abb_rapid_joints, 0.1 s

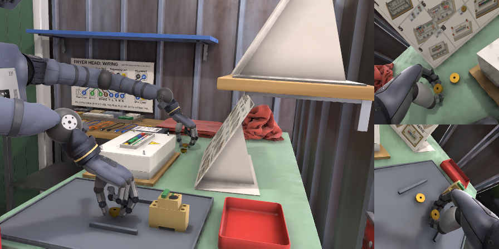R joints 89 65 -103 105 63 -45 39, 569 -300 853, 0 0 -100, 98 22 0, 20, tips 15 27 124, 23 62 125, 7 63 125, -10 41 60, -22 40 55. L joints 78 55 -87 76 74 -46 19, 665 364 844, 0 0 -100, -99 13 0, 21, tips 15 -30 124, 23 -66 125, 6 -66 125, -10 -42 58, -22 -41 52. Torso joints 628. Base. Camera 774 -968 1192, -8 98 -19, 99 9 5
T_ROB_R: MoveAbsJ [88.9,65.3,-102.9,104.9,62.7,-45.1,39.2], vmax, fine, tool0;
T_ROB_R: g_MoveTo 20.3;
T_ROB_R: Set_thumb [15.4,27.4,124.4];
T_ROB_R: Set_index [23.3,62.2,125.1];
T_ROB_R: Set_middle [6.5,63.1,125.2];
T_ROB_R: Set_ring [-9.8,40.7,60.4];
T_ROB_R: Set_little [-21.6,40.2,54.8];
T_ROB_L: MoveAbsJ [78.0,55.2,-87.2,76.1,73.9,-45.9,18.9], vmax, fine, tool0;
T_ROB_L: g_MoveTo 20.7;
T_ROB_L: Set_thumb [15.1,-30.0,124.0];
T_ROB_L: Set_index [23.5,-65.9,125.0];
T_ROB_L: Set_middle [5.9,-65.5,125.4];
T_ROB_L: Set_ring [-9.7,-42.0,57.9];
T_ROB_L: Set_little [-21.5,-40.8,52.5];
Set_torso [627.8];
Set_base [0.0,0.0,0.0];

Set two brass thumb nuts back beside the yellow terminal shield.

T_ROB_R: MoveAbsJ [91.1,66.1,-101.5,105.9,65.6,-48.0,37.5], vmax, fine, tool0;
T_ROB_R: g_MoveTo 5.0;
T_ROB_R: Set_thumb [15.4,32.2,123.5];
T_ROB_R: Set_index [22.9,60.2,124.6];
T_ROB_R: Set_middle [6.4,60.3,123.9];
T_ROB_R: Set_ring [-9.9,41.0,60.0];
T_ROB_R: Set_little [-21.3,40.2,54.7];
T_ROB_L: MoveAbsJ [80.0,55.9,-86.1,77.3,74.6,-48.8,18.6], vmax, fine, tool0;
T_ROB_L: g_MoveTo 5.7;
T_ROB_L: Set_thumb [15.3,-35.0,122.9];
T_ROB_L: Set_index [23.2,-63.3,124.4];
T_ROB_L: Set_middle [5.9,-63.4,124.5];
T_ROB_L: Set_ring [-9.8,-42.2,57.7];
T_ROB_L: Set_little [-21.3,-40.9,52.4];
